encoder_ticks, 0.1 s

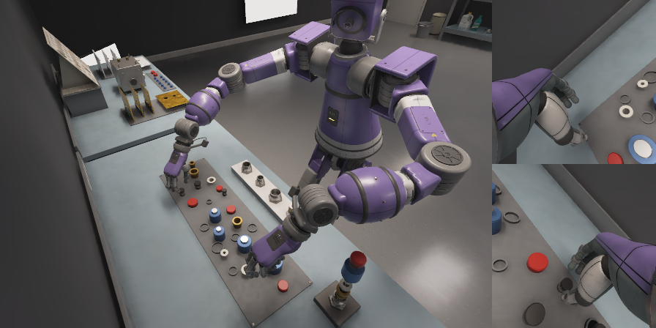R joints 85 33 -94 58 85 -34 0, 628 -189 55, -2 0 -100, 90 43 -1, 38, tips 15 20 125, 24 73 126, 6 73 125, -10 40 66. L joints 88 56 -82 80 71 -49 19, 592 310 162, 0 0 -100, -98 17 0, 50, tips 15 -14 124, 24 -79 126, 6 -79 125, -10 -40 66. Torso joints 518. Base. Camera 814 573 789, -41 -64 -65, -83 55 -2
3017,2426,974,2703,3018,1659,2052,38,15,20,125,24,73,126,6,73,125,-10,40,66,3048,2682,1115,2961,2855,1494,2267,50,15,-14,124,24,-79,126,6,-79,125,-10,-40,66,518,0,0,2048

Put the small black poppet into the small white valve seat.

3014,2423,975,2693,3018,1662,2046,38,15,20,125,24,73,126,6,73,125,-10,40,65,3048,2682,1115,2961,2856,1494,2266,50,15,-14,124,24,-79,126,6,-79,125,-10,-41,66,518,0,0,2048
